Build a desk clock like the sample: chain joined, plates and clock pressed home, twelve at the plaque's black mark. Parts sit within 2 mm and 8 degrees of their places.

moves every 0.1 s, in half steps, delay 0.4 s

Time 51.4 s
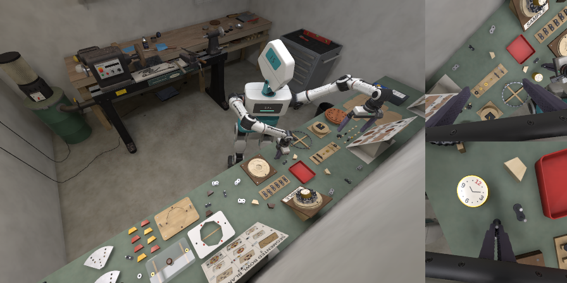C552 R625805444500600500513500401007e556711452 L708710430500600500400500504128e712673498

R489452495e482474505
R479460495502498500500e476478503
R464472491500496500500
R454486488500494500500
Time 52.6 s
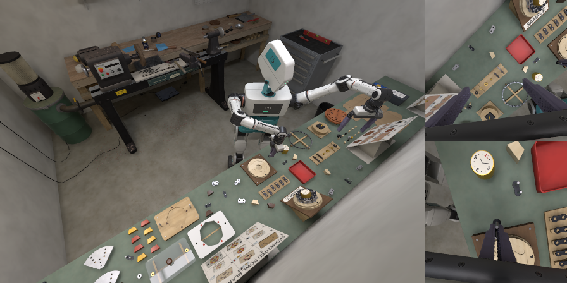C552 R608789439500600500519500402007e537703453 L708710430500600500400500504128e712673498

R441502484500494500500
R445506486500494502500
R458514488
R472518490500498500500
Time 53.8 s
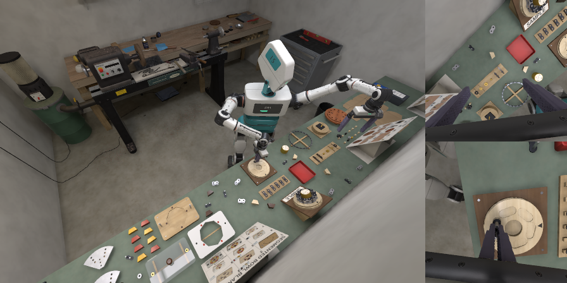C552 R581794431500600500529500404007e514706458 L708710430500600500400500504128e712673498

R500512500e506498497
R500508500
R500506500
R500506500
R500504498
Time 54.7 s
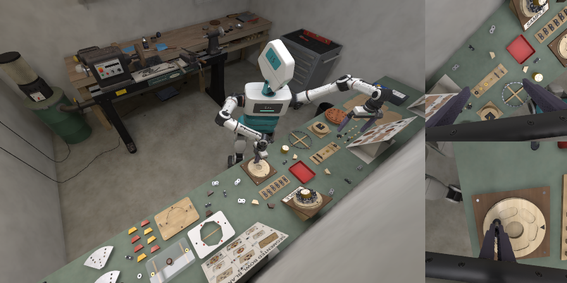C552 R581797431500600500529500404007e515706457 L708710430500600500400500504128e712673498

hold
hold
hold
hold
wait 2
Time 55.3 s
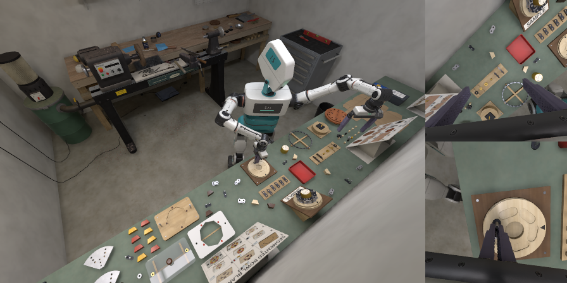C552 R581797431500600500529500404015e515706457 L708710430500600500400500504128e712673498

hold
Re496512499
Re487536496
Re485552494
Re485558496
Re488558498
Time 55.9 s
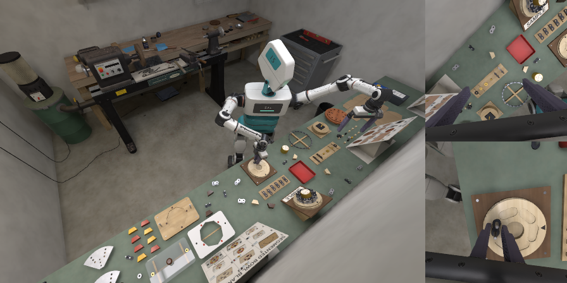C552 R581798431500600500529500404026e515706457 L708710430500600500400500504128e712673498

Re490556499
R500486500e498532498
R500472500
R506458501500498500500
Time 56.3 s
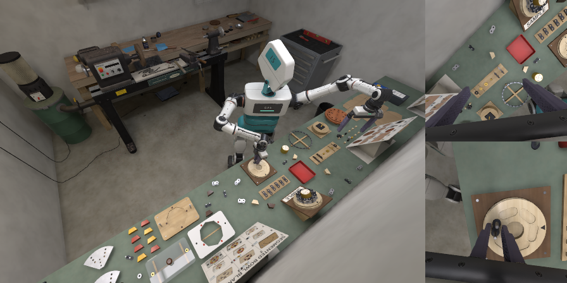C552 R581798431500600500529500404026e511720456 L708710430500600500400500504128e712673498

R514452502
R530458500500494500500
R547474503500490500500
R561486503500488502500
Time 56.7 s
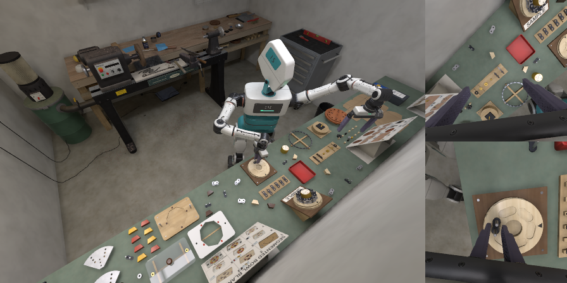C552 R581792431500600500529500404026e510722456 L708710430500600500400500504128e712672498

R571494502500486500500
R575500501500486500500
R577502503500486500500e571498488
R577502503500486498500e572494492
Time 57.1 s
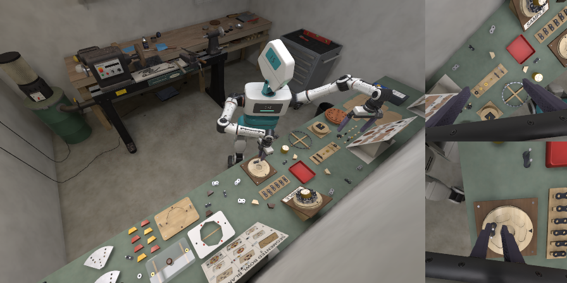C552 R591785431499600500535500406026e519719453 L708710430500600500400500504128e712672498

R577502501498486498500
R577502501498484498500
R577500503500484500500
R577502503500486500500
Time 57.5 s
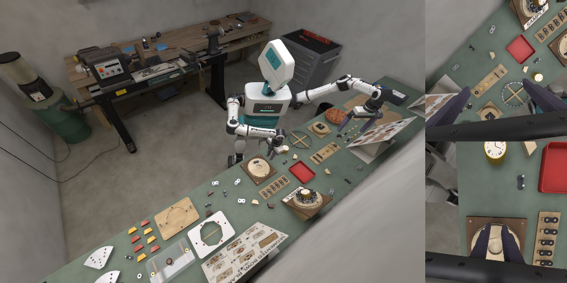C552 R607785432499600501545501411026e535718450 L708710430500600500400500504128e712672498

R575504503498486498500
R567508502498486498500
R559516502500488498500
R542528500500492498500
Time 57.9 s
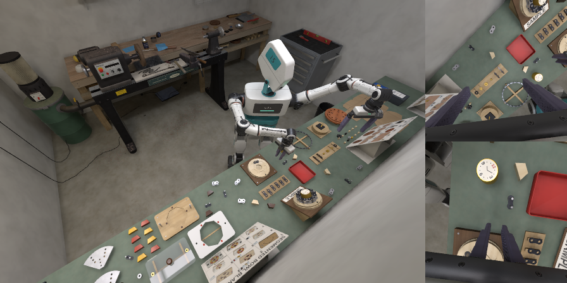C552 R622786432499600501554501416026e548719450 L708710430500600500400500504128e712673498

R522526501
R506514501
hold
hold
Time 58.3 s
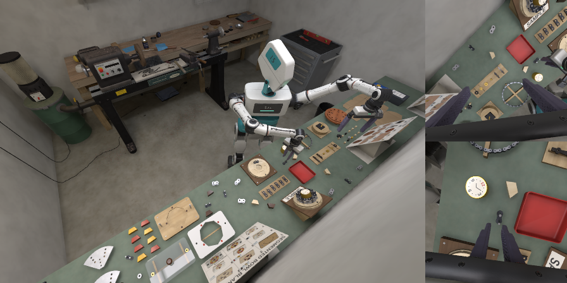C552 R637790433499600501562501422026e565722454 L709710430500600500400500504128e712673498

hold
L500502500
R500498500e502494502 L500508500e498510500
Re502500502 L500516500e498518498
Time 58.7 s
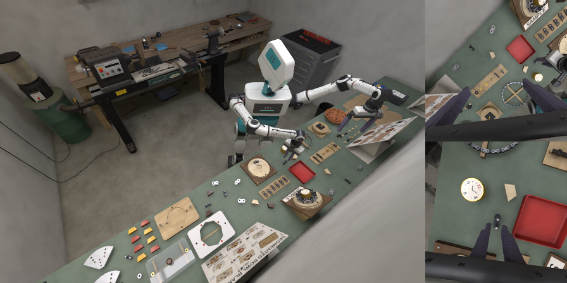C552 R638791433500600500563500422026e566723454 L708710430500600500400500504128e712673498

R500500500e502508502 L500518500e498520498
Re502508502 L500514500e500514500
Le500506500
hold
hold
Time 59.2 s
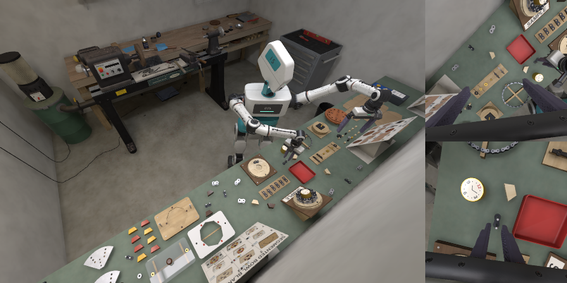C552 R638791433500600500563500422026e566724454 L708712430500600500400500504128e712676498

hold
R502508500502500498500
R504516499503500495500
R504524499505500493500
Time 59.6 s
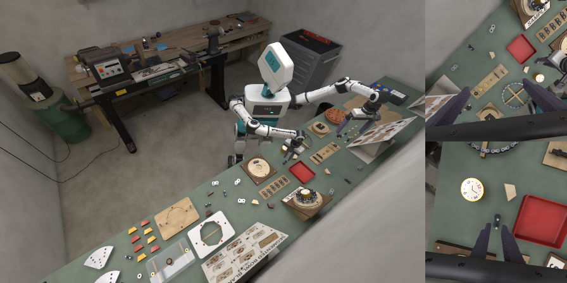C552 R638791433500600500563500422026e566724454 L708714430500600500400500504128e712677498

R504528499507500491500
R502530500507500493500
R502532502505500495500
R502532502
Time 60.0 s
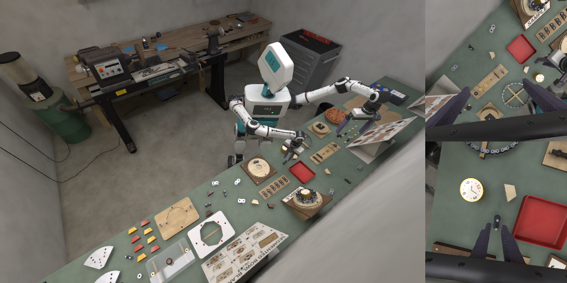C552 R638793433502600501563500422026e565726454 L708714430500600500400500504128e712677498

R500530500
R500522498
R500514500
R500506500
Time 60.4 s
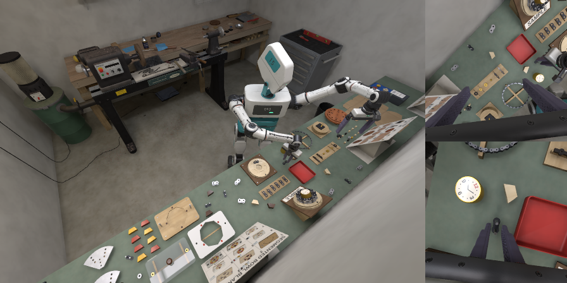C552 R639800433507600507563501422026e563732453 L708714430500600500400500504128e712677498

R500502500
hold
hold
R500500500500500498494
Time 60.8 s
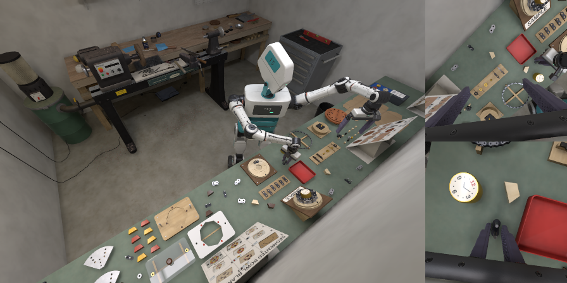C552 R639804433507600506563501422026e563734453 L708714430500600500400500504128e712677498

hold
R500500500500500500500
R500500500500500500494
hold
R500500500500500500496
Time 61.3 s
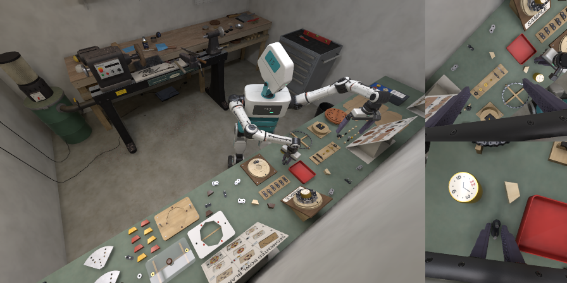C552 R639805433508600506563500422026e563734453 L708714430500600500400500504128e712677498

R500500500
R500500500500500500497
hold
hold
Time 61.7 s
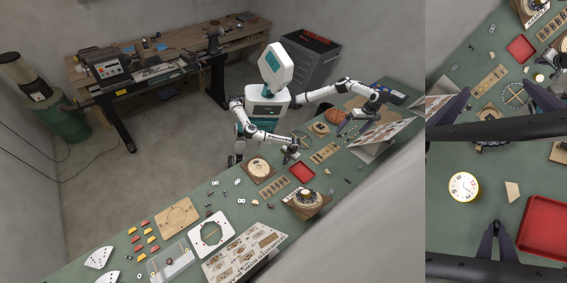C552 R639805433508600506563500422013e563734453 L708714430500600500400500504128e712677498

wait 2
R500486500
R500470500
R500456500
R498448500500502500500e500468500 Le500500500
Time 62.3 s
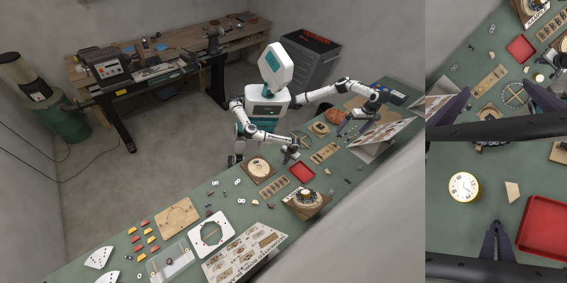C552 R639805433508600506563500422007e563734453 L708714430500600500400500504128e712677498

R494448501500506502500e496466501
R488454500500510500500e490470497
R480468499502518500500e477480495
R471480496502524500500e467488493
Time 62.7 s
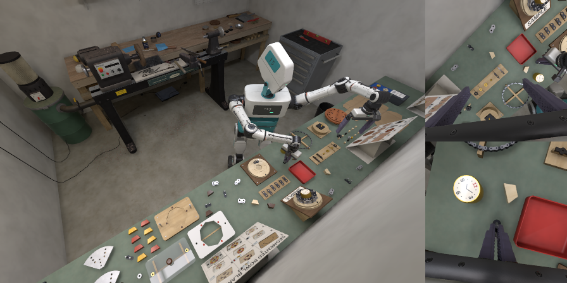C552 R639799433508600506563500422007e562731453 L708714430500600500400500504128e712677498

R467490497500528500500e462496491
R465496497500532500500e458498492
R463500495500534500500e459496494
R463500495500534502500
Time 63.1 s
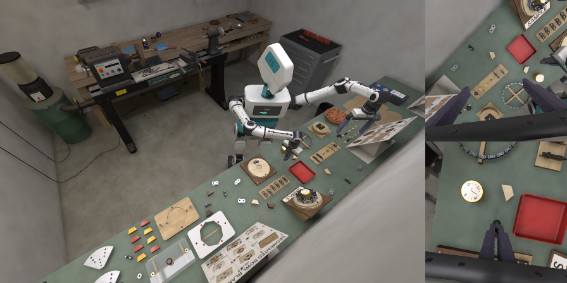C552 R636789433508600506556500417007e559725452 L708714430500600500400500504128e711677498

R463498495500534502500
R463496495502532500500
R463498497502532500500
R463500497500532500500
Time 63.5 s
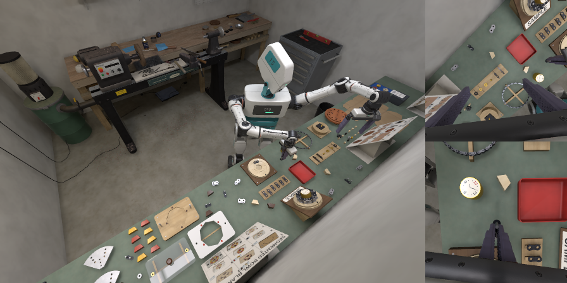C552 R629788432509600503535500406007e550724450 L709714430500600500400500504128e712677498

R463500495500532502500
R461498496502534502500
R461498496500534500500
R463498495500532500500
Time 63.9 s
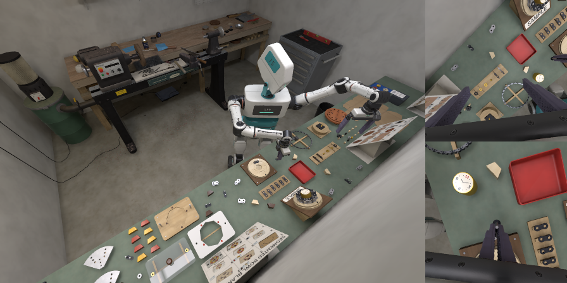C552 R619788431510600501507500400007e539723450 L708714430500600500400500504128e712677498

R463498495500532502500
R463498495500532502500e467488507
R463498495500532500500
R461498496502534500500
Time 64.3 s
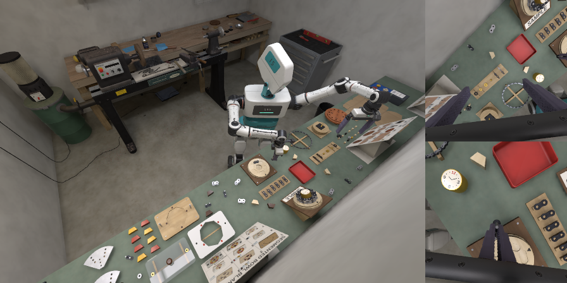C552 R612787430510600499484500401007e533723450 L708714430500600500400499504128e712677498

R461498496502534500500
R463500497500532502500
R467506497500528502500
R471512496500524500500
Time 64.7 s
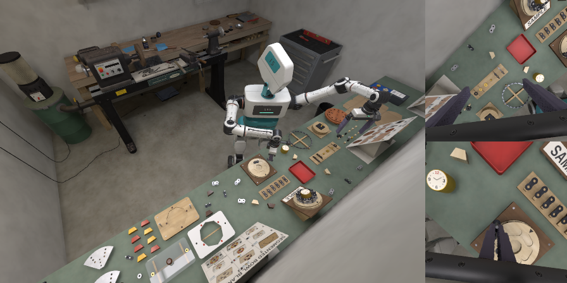C552 R603787429509600496457500410007e524721452 L708714430500600500400499504128e712677498

R479522497500518500500
R488528500500510500500
R494528501500506500500
R496522501
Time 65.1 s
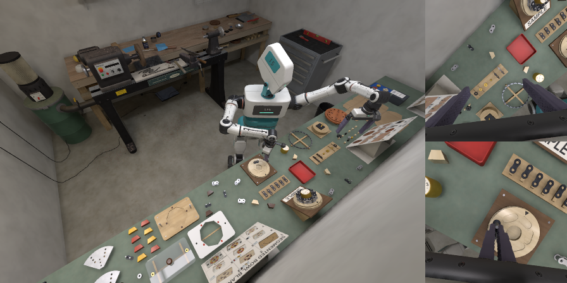C552 R595788428507600494437500422007e518721454 L708714430500600500400499504128e712677498

R500512500
R500504500
hold
hold
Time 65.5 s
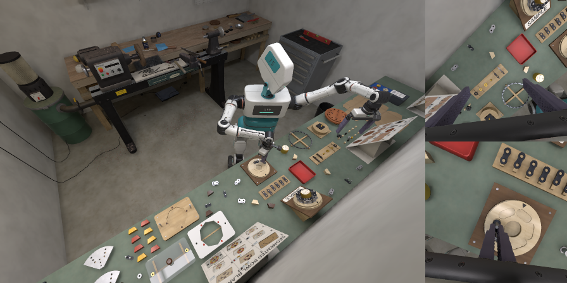C552 R593793428507600494432500427007e516723454 L708714430500600500400500504128e712677498

R500506500
R498510500
R498510500
R498510500
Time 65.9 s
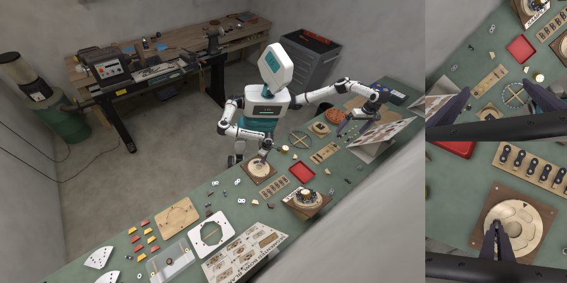C552 R592794428507600494431500427007e516724454 L708714430500600500400500504128e712677498

R500508500e500496500
R500506498
R500504498
R500504500
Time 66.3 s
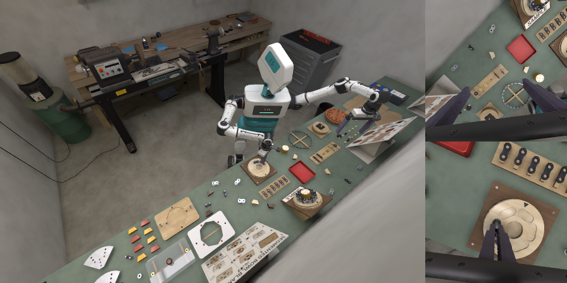C552 R592796428507600494431500427007e516725454 L708714430500600500400500504128e712677498

hold
hold
R500504500500500500519
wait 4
R500500500
